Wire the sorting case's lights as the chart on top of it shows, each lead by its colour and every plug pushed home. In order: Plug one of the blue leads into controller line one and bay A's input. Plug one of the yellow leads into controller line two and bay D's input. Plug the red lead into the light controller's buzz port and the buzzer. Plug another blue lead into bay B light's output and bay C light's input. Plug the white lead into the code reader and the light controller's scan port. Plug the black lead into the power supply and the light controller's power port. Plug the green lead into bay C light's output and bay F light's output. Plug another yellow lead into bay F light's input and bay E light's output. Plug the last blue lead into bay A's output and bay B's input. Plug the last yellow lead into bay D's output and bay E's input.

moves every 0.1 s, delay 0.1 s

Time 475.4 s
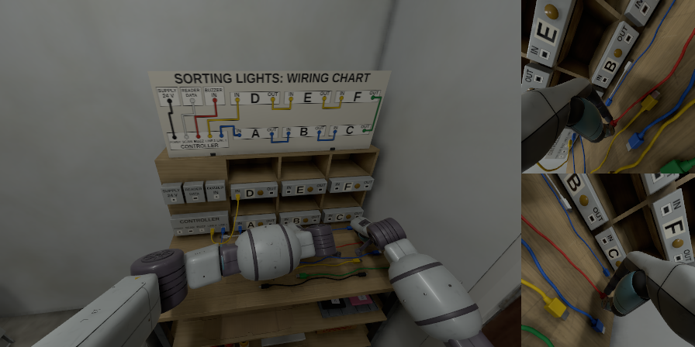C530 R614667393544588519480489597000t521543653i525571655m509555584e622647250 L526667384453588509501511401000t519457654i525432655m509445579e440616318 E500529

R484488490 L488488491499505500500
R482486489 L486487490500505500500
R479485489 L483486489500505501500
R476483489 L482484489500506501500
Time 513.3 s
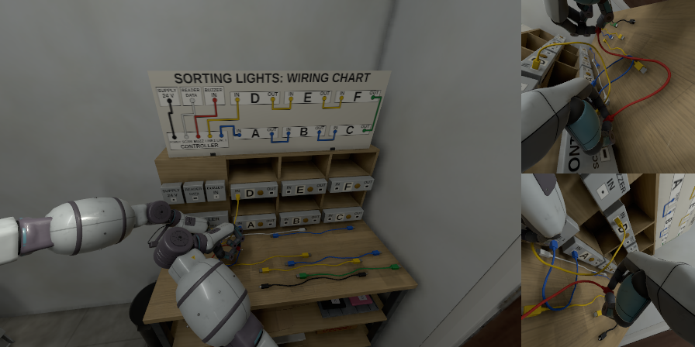C530 R483651367550586507550465579000t524547633i527576635m509555582e524654273 L437668401495589544401500489000t524457634i527429635m509445582e358571292 E500529

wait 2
L500500501499499501500
L500500502
L500500502498498500500
L500500502498498499500e503496504
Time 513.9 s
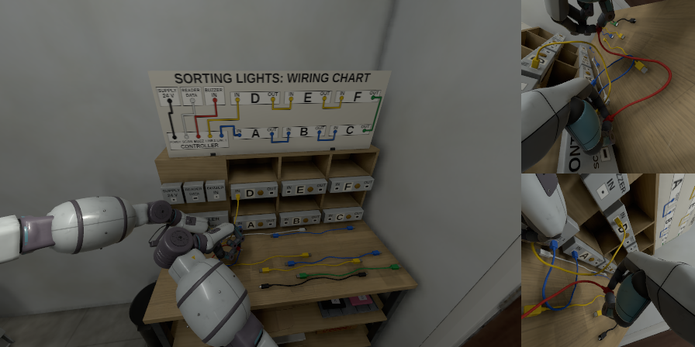C530 R483651367550586507550465579000t524547633i527576635m509555582e524654273 L437668402494590543401500488000t524457634i527429635m509445582e359571293 E500529

L500499502498498500500
L500499503498498500500
L500501501498498500500
L500501501498499500500
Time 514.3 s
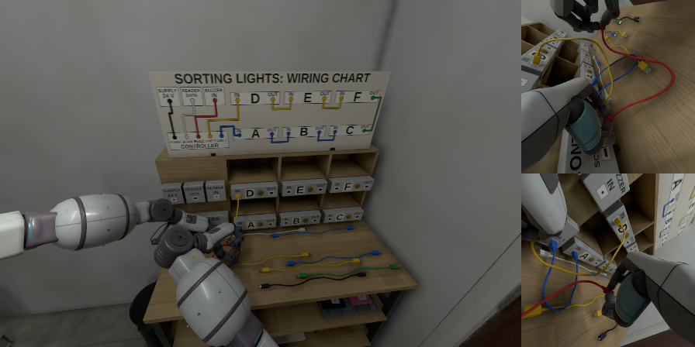C530 R483651367550586507550465579000t524547633i527576635m509555582e524654273 L437669403493591540401500484000t524457634i527429635m509445582e360569295 E500529

L500499501499499500500
hold
hold
hold
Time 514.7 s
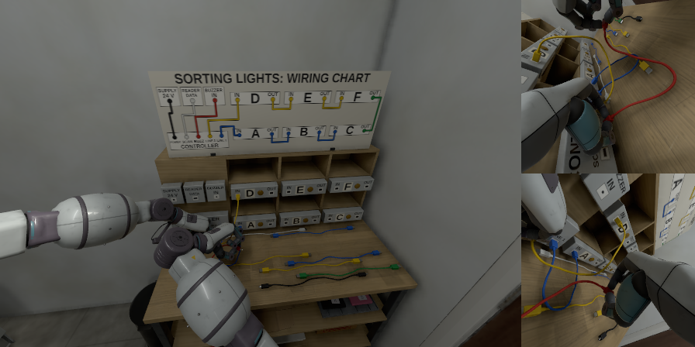C530 R483651367550586507550465579000t524547633i527576635m509555582e524654274 L437669403493592539401499483000t524457634i527429635m509445582e360569295 E500529

L500500500500500499500
L499500500500500498500
L499500501500499497500
L499501501500499496500
L499500501500500496500
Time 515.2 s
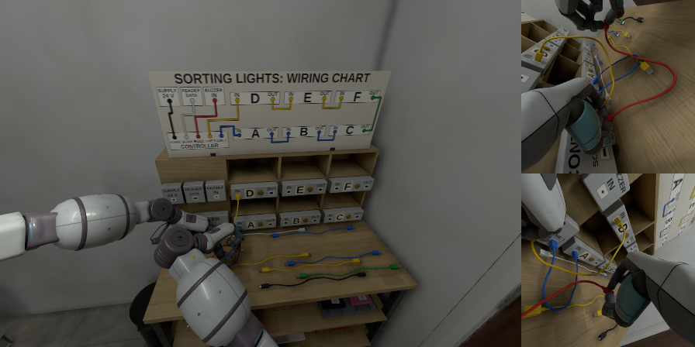C530 R483651367550586507550465579000t524547633i527576635m509555582e524654273 L437669403496592539402503483000t524457634i527429635m509445582e360571294 E500529

L499500500500500497500
L499499500501500497500
L499500499501500496500
L499501499500500496500
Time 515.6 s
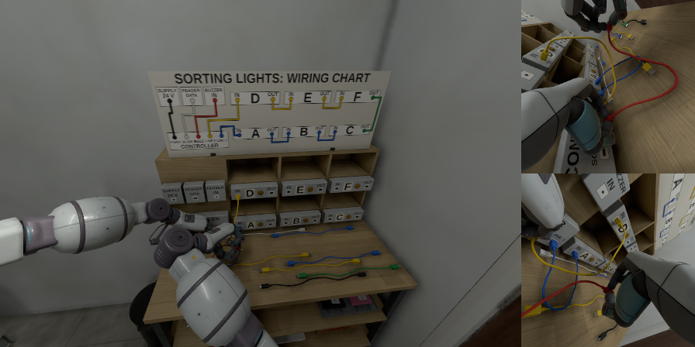C530 R483651367550586507550465579000t524547633i527576635m509555582e524654273 L437668403500592539402508483000t524457634i527429635m509445582e358575291 E500529

L499500500500499497500
L500500501500499497500
L500500500500500497500
hold
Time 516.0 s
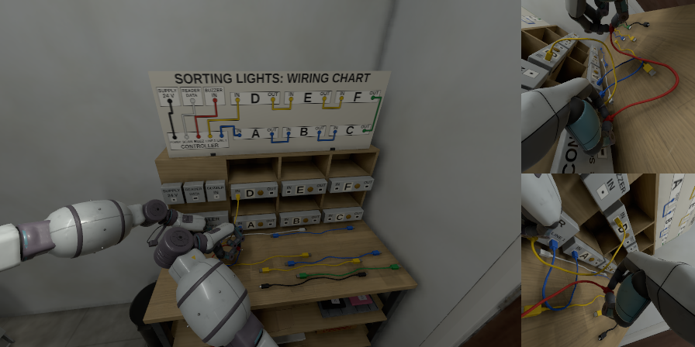C530 R483651367550586507550465579000t524547633i527576635m509555582e524654273 L437669403504592539402512482000t524457634i527429635m509445582e358577290 E500529

hold
hold
hold
L501500501
L501500502
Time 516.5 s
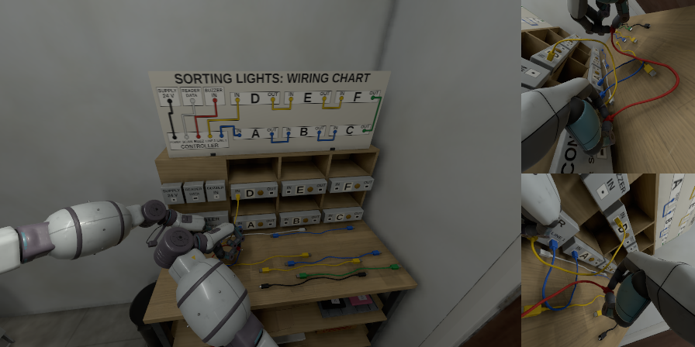C530 R483651367550586507550465579000t524547633i527576635m509555582e524654273 L437668403505592539403513482000t524457634i527429635m509445582e358578290 E500529

L500500503
L500500503
L500500503
L499499503
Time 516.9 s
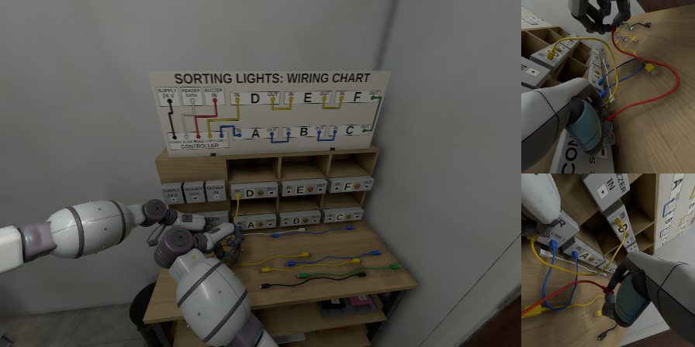C530 R483651367550586507550465579000t524547633i527576635m509555582e524654273 L437669404505592539402513482000t524457634i527429635m509445582e359578291 E500529

L499499503
L499500503
L500501503
Lt500496498i501504498
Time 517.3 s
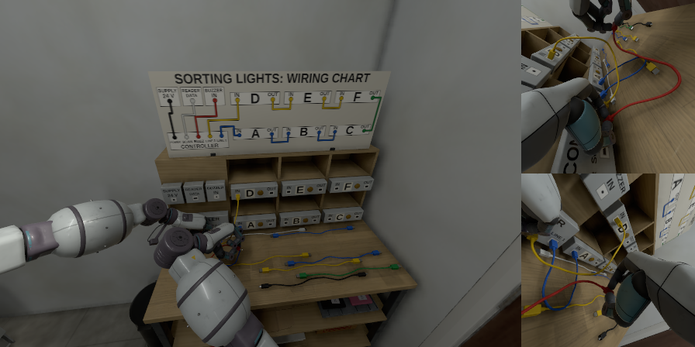C530 R483651368550586507550465579000t524547633i527576635m509555582e524654274 L437668405505592539402513482000t524457634i527429635m509445582e359578291 E500529

L499500502t500495498m500500499
Li501505498m500500498
Lt500494497i501505497m500500497
Li501506497
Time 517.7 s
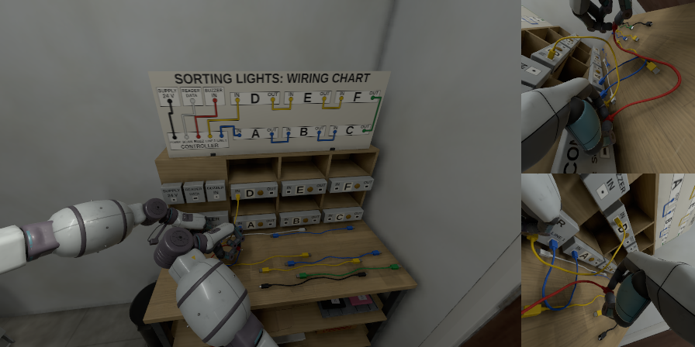C530 R483651367550586507550465579000t524547633i527576635m509555582e524654274 L437668405505592539402513482000t525457634i527429635m509444581e359578291 E500529

Lt500492497i501507496
L499501502t501491496i502509495
L499501503
L499501504
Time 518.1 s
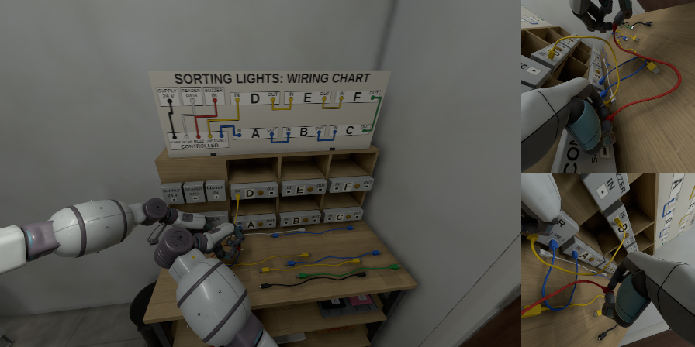C530 R483651368550586507550465579000t524547633i527576635m509555582e524654274 L437668406505592539402513482000t524456633i528429635m509445579e359579291 E500529

L499500505
L499500505
L499501505
hold
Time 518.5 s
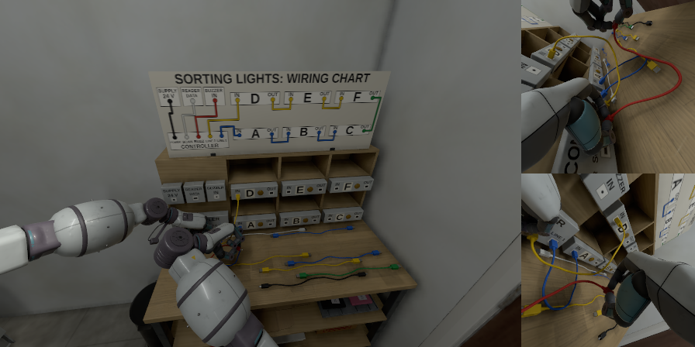C530 R483651368550586507550464579000t524547633i527576635m509555582e524654274 L437668406505592540402513483000t525456633i528430635m509445579e359579292 E500529

hold
L500501504
L500501503
L500500501
L500500500
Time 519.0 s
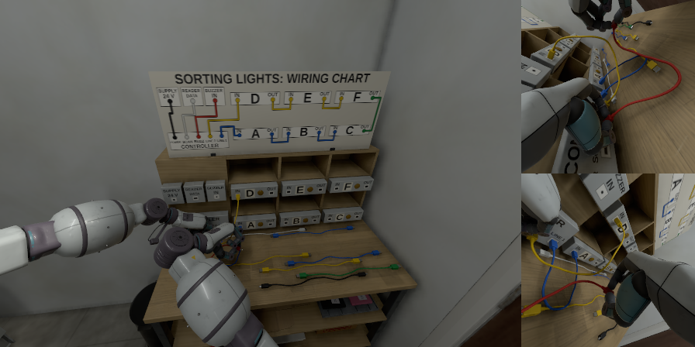C530 R483651368550586507550464579000t524547633i527576635m509555582e524654274 L437668406505591540402513483000t525456633i528430635m509445579e359579291 E500529

hold
hold
hold
Lt500495499i500505498
Lt501500500i500501500
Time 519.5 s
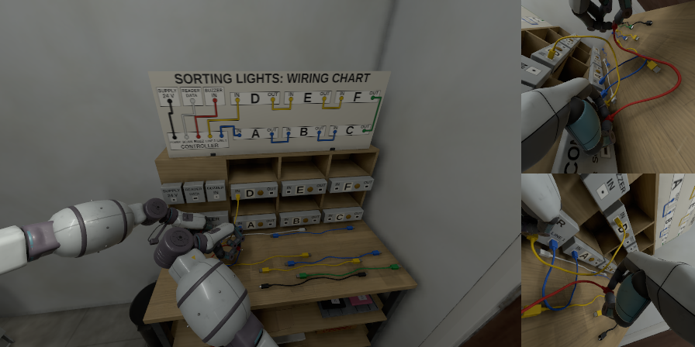C530 R483651367550586507550465579000t524547633i527576635m509555582e524654274 L437668406505592540402513483000t524456633i528430635m509445579e359579291 E500529

Lt500501500i500499500
hold
Lt500501499i500499499
Li500499499
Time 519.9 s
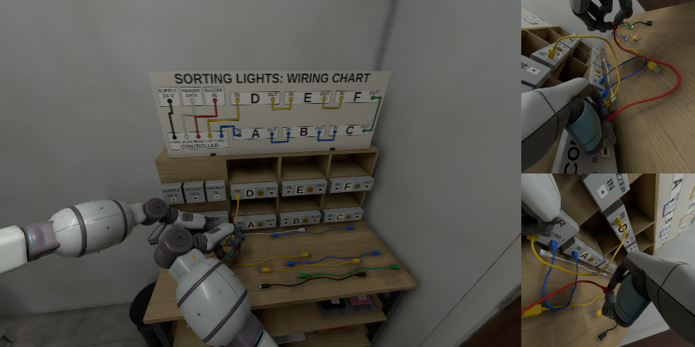C530 R483651367550586507550465579000t524547633i527576635m509555582e524654274 L437668406505592540402513483002t524458633i528428635m509445579e359579291 E500529

Lt500505500i500495500m500500501
Lt500507500i499492500m500503505
Lt500505500m500501511
L500501501t500501500i498494501
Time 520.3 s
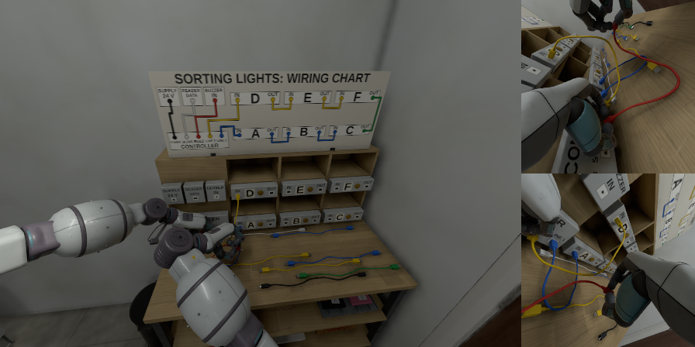C530 R483651367550586507550465579000t524547633i527576635m509555582e524654274 L437668406506592540402513483010t524464633i527421635m509448584e359579291 E500529

Lm500499509
Li499499500m500499509
Li500501500m500498509
Lm500496508
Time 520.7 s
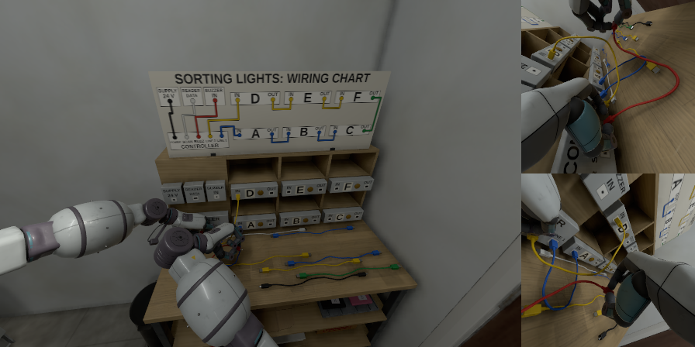C530 R483651368550586507550464579000t524547633i527576635m509555582e524654274 L437668406506591540402514483010t524464633i526419635m508447595e359579291 E500529

hold
L500499502m500498504
L500497500m500498503
L501493499e498491501
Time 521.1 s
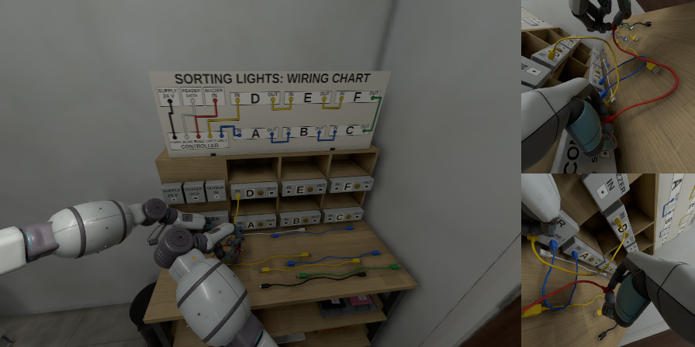C530 R483651367550586507550465579000t524547633i527576635m509555582e524654274 L437668405506591540402514483011t524464633i526420635m508444600e359579291 E500529

L501490497m500500499
L500488495m500501498
L500489493m500502497
L500489493m500502496
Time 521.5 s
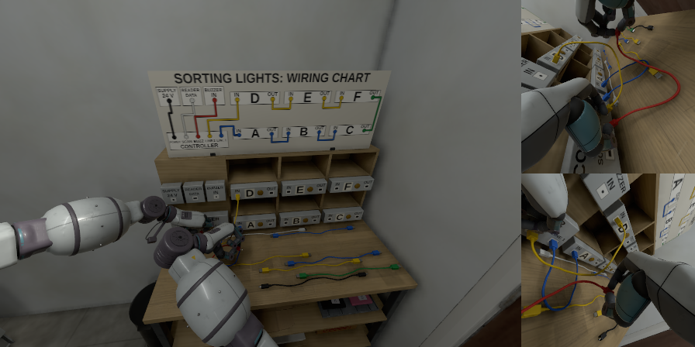C530 R483651367550586507550465579000t524547633i527576635m509555582e524654273 L437663403505592540402513482011t524463633i526420635m508445599e357575289 E500529

L500489493m500501497
L500490495m500501497
L501492496m500500498
L501495498m500500498
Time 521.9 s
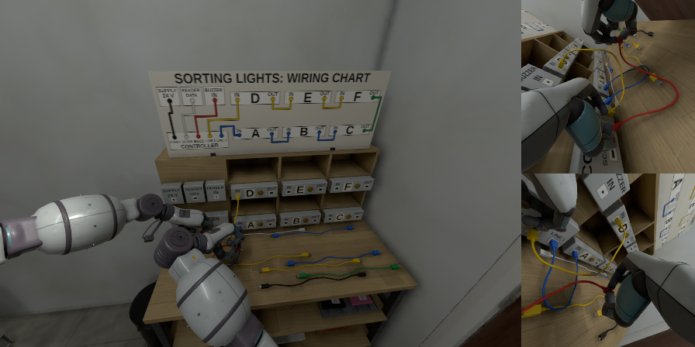C530 R483651367550586507550465579000t524547633i527576635m509555582e524654273 L437659401505592539403513482010t524463633i526420635m508446595e355572287 E500529

L500497499e499496500
Lm500500499
hold
hold
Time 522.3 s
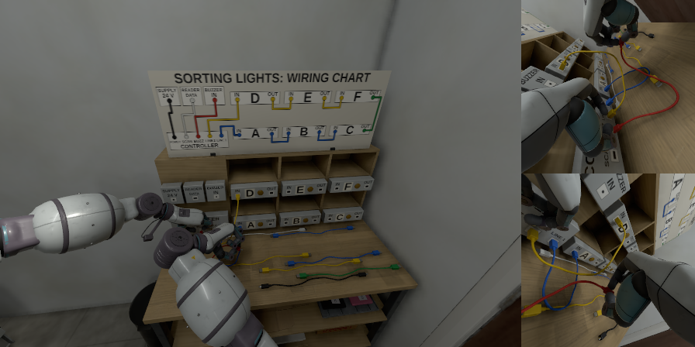C530 R483651367550586507550465579000t524547633i527576635m509555582e524654273 L437658400505592539403513482010t524463633i526420635m508446593e355571287 E500529

Lt500501502i499498503
Lt500509510i497489512
Lt501526519i496471518
Lt500539517i497460513
Lt498538508i499467504
Lt497525500i500484500
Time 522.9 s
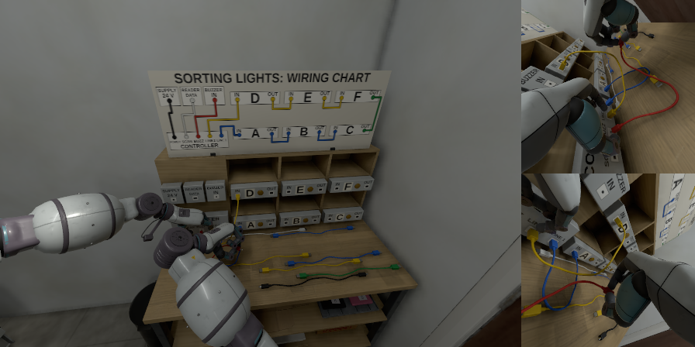C530 R483651367550586507550465579000t524547633i527576635m509555582e524654273 L437658400505592539403513482062t525496653i522382654m508446593e355571287 E500529

Li500493499
hold
hold
hold
Lt499493501i500503501
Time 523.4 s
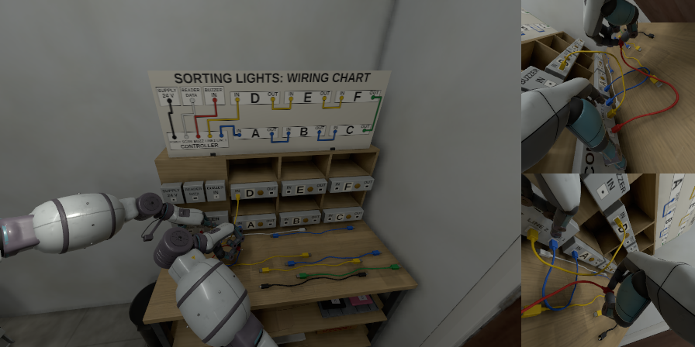C530 R483651367550586507550465579000t524547633i527576635m509555582e524654273 L437658400505592539403513482085t522513652i521371653m508446593e355571287 E500529

Lt500489501i500506502
Lt500487501i500509502
Lt500489500i500510501
Lt500489500i500510500
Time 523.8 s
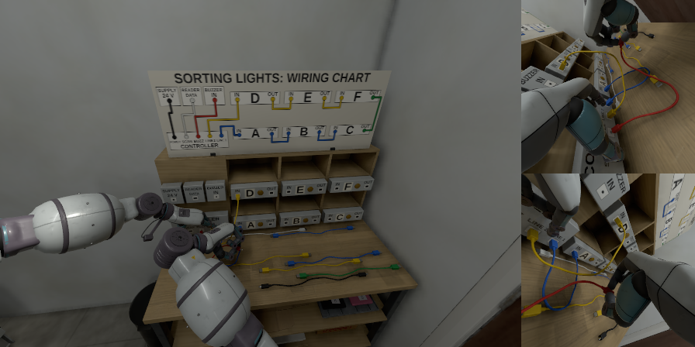C530 R483651367550586507550465579000t524547633i527576635m509555582e524654273 L437658400505592539403513482068t522501653i522379655m508446593e355571287 E500529

Lt500489500i500510499
Lt500489500i500510500
Lt500489500i500510500
Lt500490500i500510500
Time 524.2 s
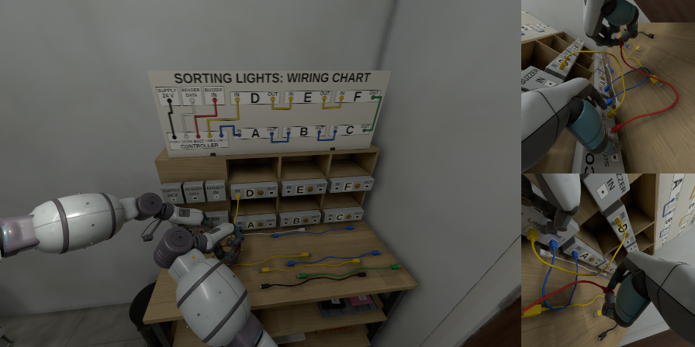C530 R483651367550586507550465579000t524547633i527576635m509555582e524654273 L437658400505592539403513482045t522486653i522394655m508446593e355571287 E500529

Lt500491500i500511500
Lt500491500i500511500
Lt499492500i500511500
Lt500491500i501511500
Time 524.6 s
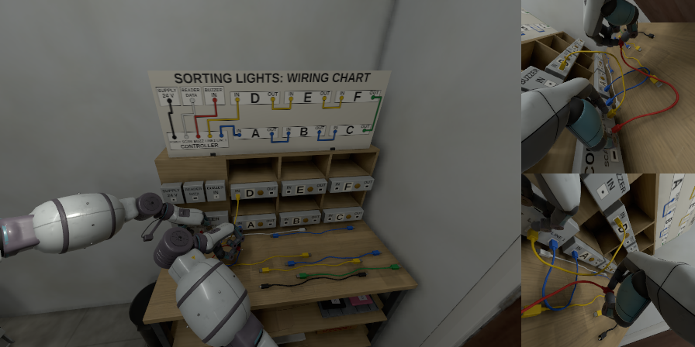C530 R483651367550586507550465579000t524547633i527576635m509555582e524654273 L437658400505592539403513482027t522475653i522408655m508446593e355571287 E500529

Lt500491500i501511500
Lt500492500i501506500
Lt500497500i501506500
Rt500502498i500499500 Lt500501500i500501500
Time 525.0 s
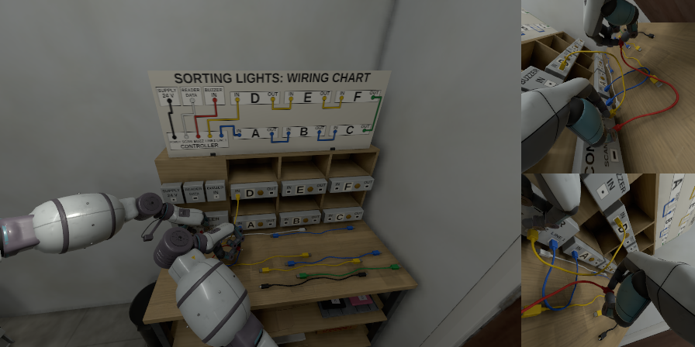C530 R483651367550586507550465579000t524547633i527576635m509555582e524654273 L437658400505592539403513482014t521466653i523418655m508446593e355571287 E500529

Lt500497499i500506499m500500499
Lt500499500i500501500m500499500
Lt500497499i500503499
Lt500492498i501507498m500500497
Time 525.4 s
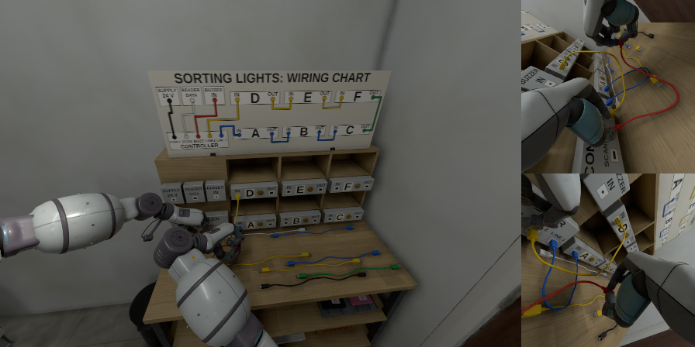C530 R483651367550586507550465579000t524547632i526576635m509555582e524654273 L437658400505592539403513482011t522465653i523421655m508445593e355571287 E500529

Lt499500500i500499500m500501500
Lt500497500i500503500m500500499
Lt500503501i499495501m500500502
Lt500502501
L500500499502501501500
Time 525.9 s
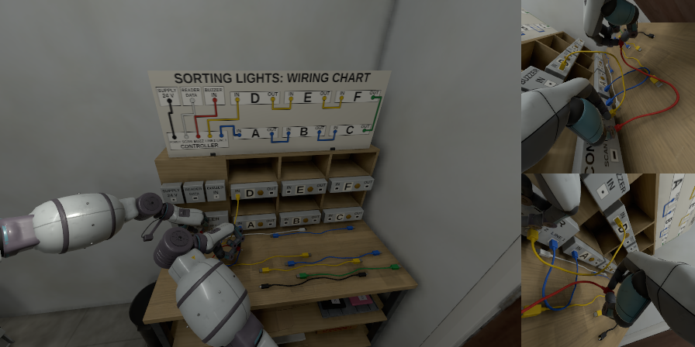C530 R483651367550586507550465579000t524547632i526576635m509555582e524654273 L437658400505592539403513482007t521462653i524422654m509446592e355571287 E500529

L500500498504503502500
L500500496506504504500
L501500495506503504500
L501499496505502503500
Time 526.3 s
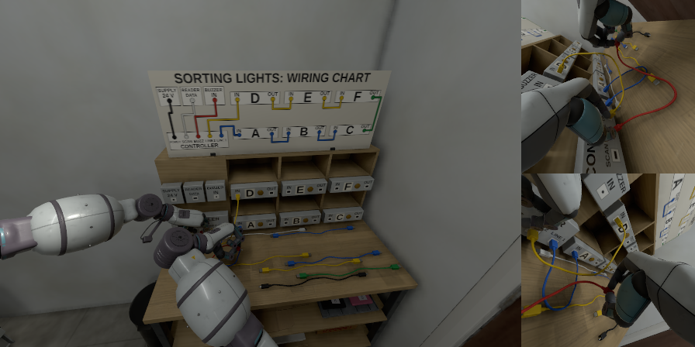C530 R483651367550586507550465579000t524547632i526576635m509555582e524654273 L437658399503589545401510487010t521464653i523420654m509446593e353571286 E500529

hold
hold
hold
hold
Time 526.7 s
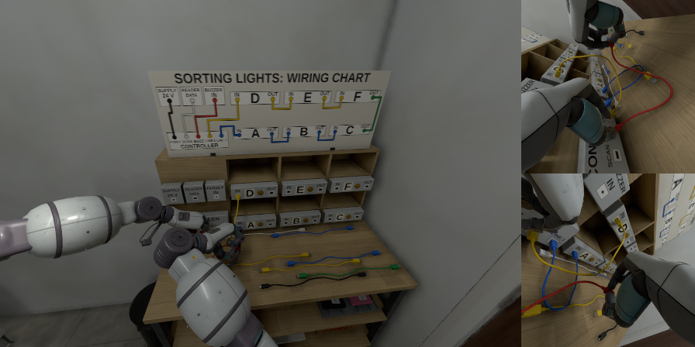C530 R483651367550586507550465579000t524547632i526576635m509555582e524654273 L437658399502588548401509488010t521464653i523420654m509446593e353570285 E500529

hold
L500502501
L500504501
L500506502
L500506504
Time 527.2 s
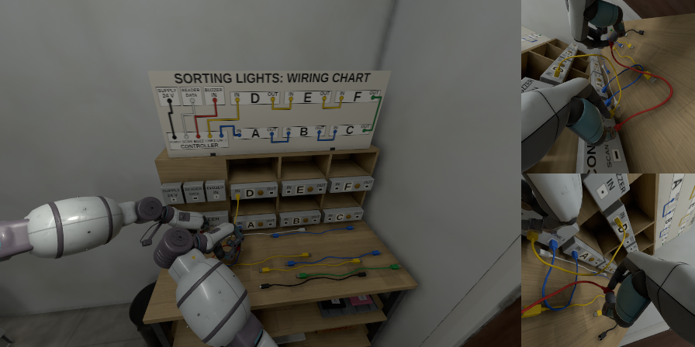C530 R483651367550586507550465579000t524547632i526576635m509555582e524654273 L437659399503588548401509488010t521464653i523420654m509446593e353571286 E500529

Rt500501500i500498499 L500507504500501501500
L499508503e504502504
L499508502
L499507502
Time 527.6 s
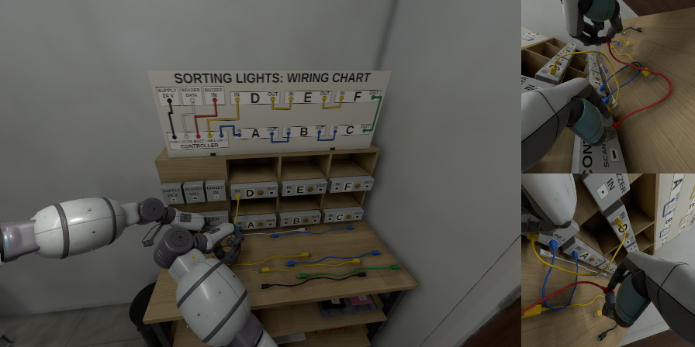C530 R483651367550586507550465579000t524547632i526576635m509555582e524654273 L437662401502588548401508489010t521464653i523420654m509446593e355573287 E500529

L500508502
L500507503
L500506503
L500504502
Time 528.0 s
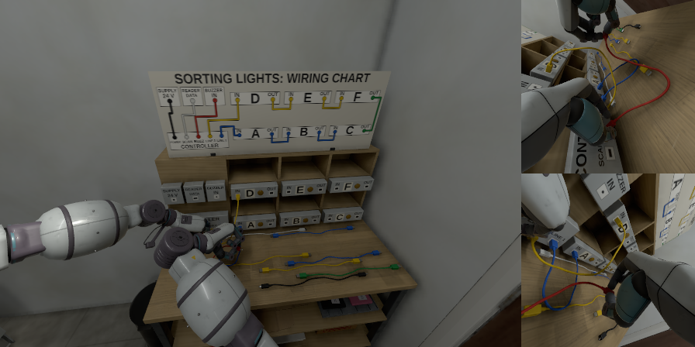C530 R483651367550586507550465579000t524547632i526576635m509555582e524654273 L437665402502588548401508489011t521464653i523420654m509446593e356575288 E500529

hold
L500500500
hold
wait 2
Lt500497500
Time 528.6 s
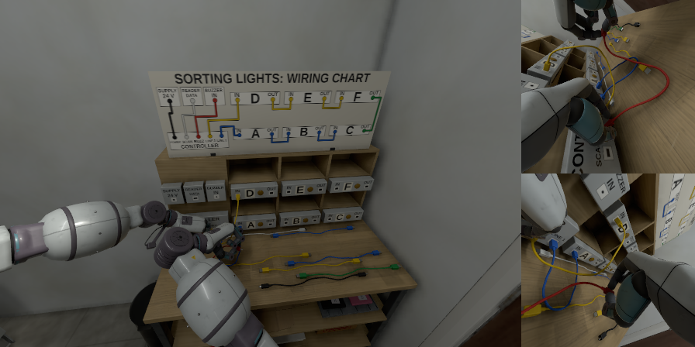C530 R483651367550586507550465579000t524547632i526576635m509555582e524654273 L437666402502588548401508489010t521464653i523420654m509446593e356575288 E500529

Lt500494500i500503501
Lt500494500
Lt500494500i500505500
Lt500499500i501507500
Li501507500
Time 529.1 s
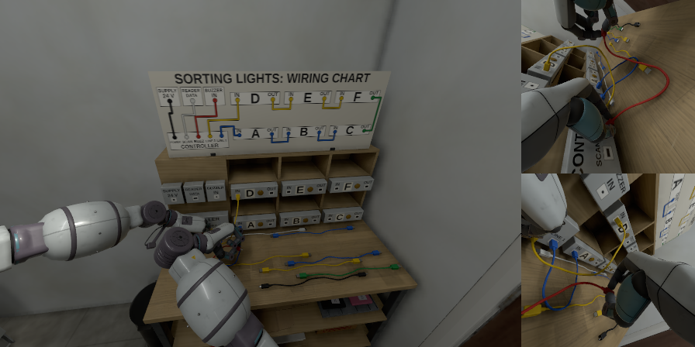C530 R483651367550586507550465579000t524547632i526576635m509555582e524654274 L437666402502588548401508489003t521458654i523423655m509446593e356575288 E500529

Li501506500
Lt500497499i500503499
Lt501488497i501509497m500500498
Lt502479493i503517493m500501496
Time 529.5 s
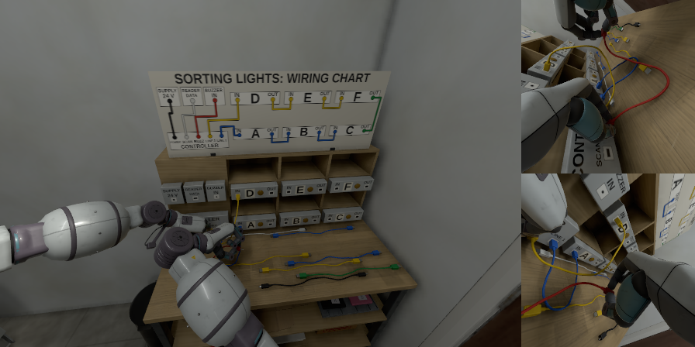C530 R483651367550586507550465579000t524547632i526576635m509555582e524654273 L437666402502588548401508489001t521458654i524429655m509446593e356575288 E500529

Lt503475491i504523491
Lm500500496
Li504523491m500500496
Lm500500496
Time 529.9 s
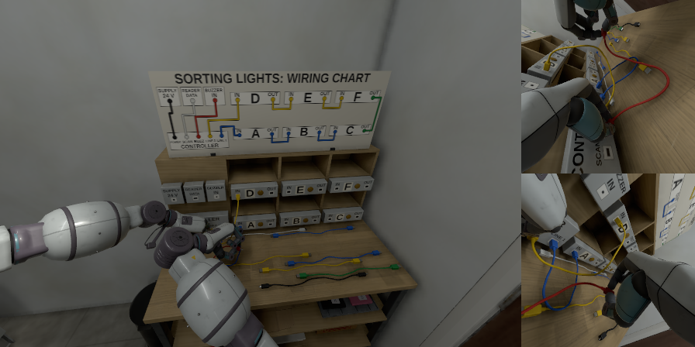C530 R483651367550586507550465579000t524547632i526576635m509555582e524654273 L437666402502588548401508489000t521456653i524430655m509446588e356575288 E500529

Lm500500496
hold
Lm500500496
hold
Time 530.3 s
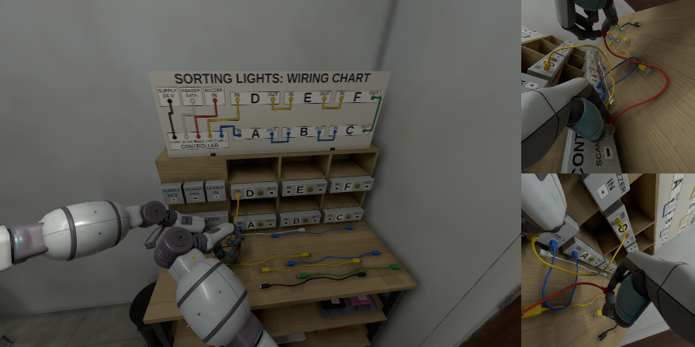C530 R483651367550586507550465579000t524547632i526576635m509555582e524654273 L437666402502588548401508489000t521456653i524430655m509446583e356575288 E500529

L500500501m500499497
hold
L500500502
L500500503m500499498
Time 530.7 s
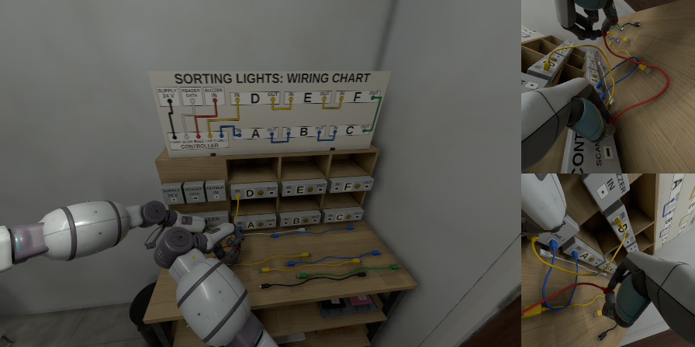C530 R483651367550586507550465579000t524547632i526576635m509555582e524654274 L437666403502588548401508489000t521456653i524430655m509445580e356576288 E500529

L500500503
L499500504
hold
L499500504
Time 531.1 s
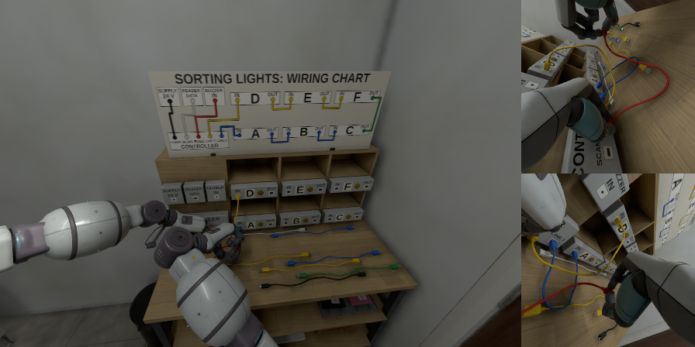C530 R483651368550586507550464579000t524547632i526576635m509555582e524654274 L437666403502588547401508489000t522456653i524430655m509444578e356576289 E500529

hold
L499501504
hold
hold
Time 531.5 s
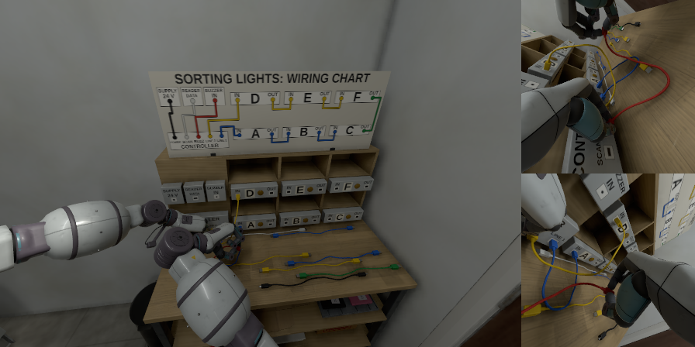C530 R483651368550586507550464579000t524547632i526576635m509555582e524654274 L437666403502588547401508489000t522456653i524430655m509444578e357576289 E500529

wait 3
L499501504
L500501505t503471488i505528487
L500502506t503469488i506530486
L499502506
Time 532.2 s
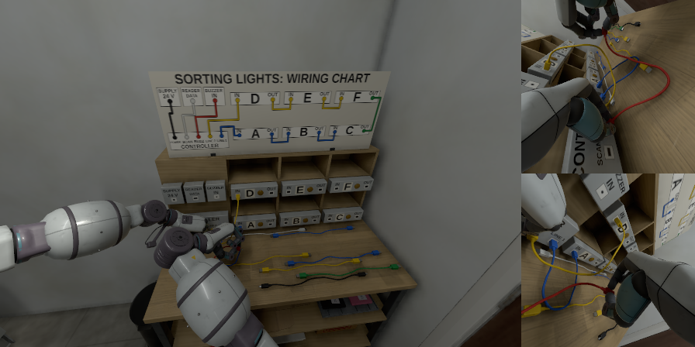C530 R483651368550586507550464579000t524547632i526576635m509555582e524654274 L437666404502588547401508489000t523456653i526430655m509444578e357576289 E500529

L499502506
L499502507
R500501502t501501500
L499503507
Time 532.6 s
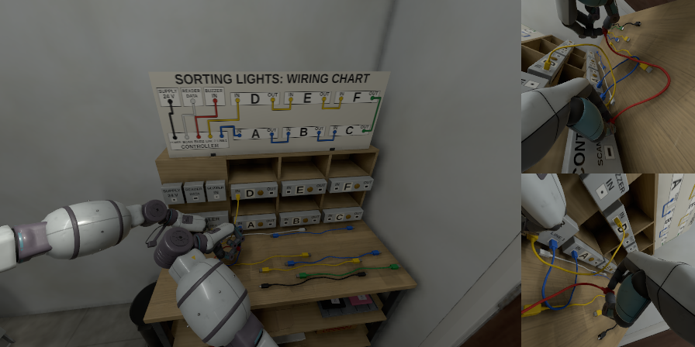C530 R483651368550586507550464579000t524547632i526576635m509555582e524654274 L437666404502588547401508489000t523456653i524431655m509444578e357576290 E500529

hold
hold
hold
hold
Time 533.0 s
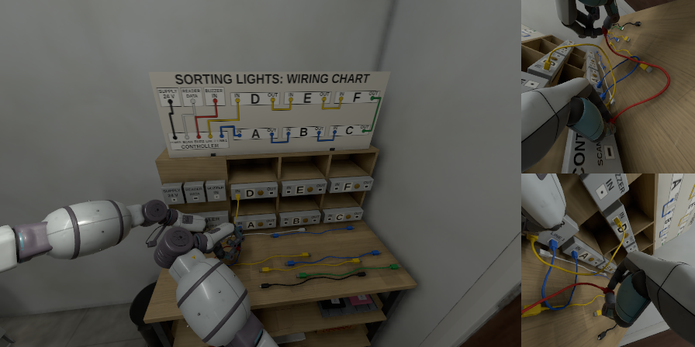C530 R483651368550586507550464579000t524546633i527576635m509555582e524654274 L437666404502588547401508489000t523456653i524431655m509444578e357577290 E500529

L499502508
hold
L498502509
L498502510
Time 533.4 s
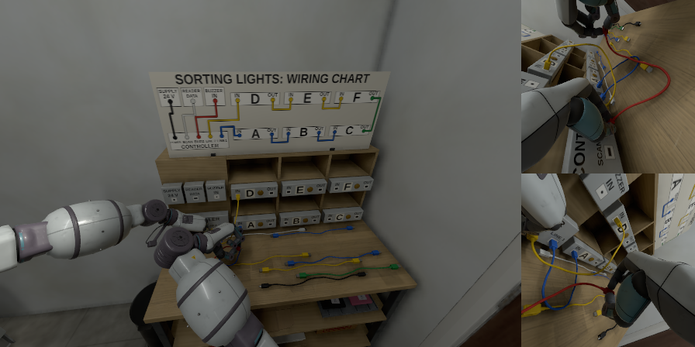C530 R483651368550586507550464579000t524546633i527576635m509555582e524654274 L437666404502588547401508489000t523456653i524431655m509444578e357577290 E500529

hold
L498503510
hold
hold
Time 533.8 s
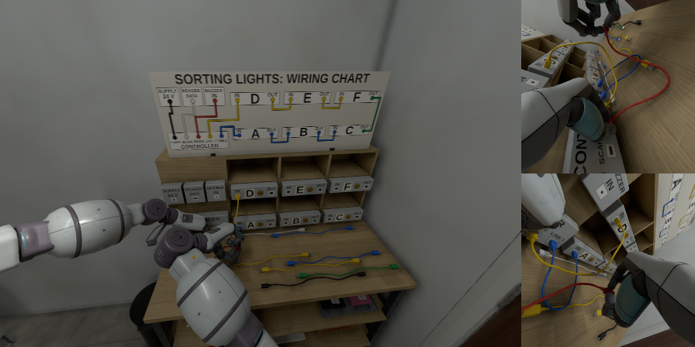C530 R483651368550586507550464579000t524546633i527576635m509555582e524654274 L437666405502588547401508490000t523456653i524431655m509444578e358577290 E500529

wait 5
L499503507
L499503508
hold
L499503509
hold
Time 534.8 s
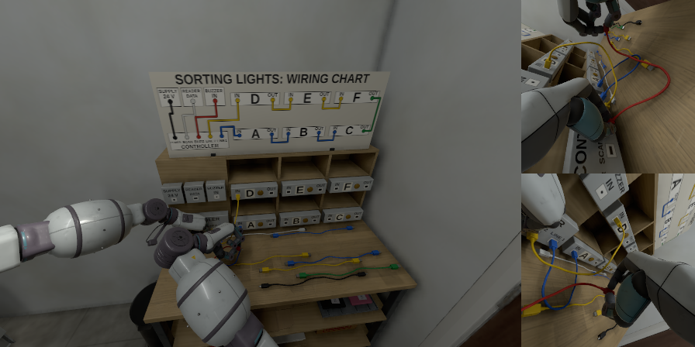C530 R483651368550586507550464579000t524546633i527576635m509555582e524654274 L437666406502588547401508490000t523456653i524431655m509444578e358577291 E500529

L498503509
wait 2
L499503508
L499502507
L499502505e501498502
L499502504
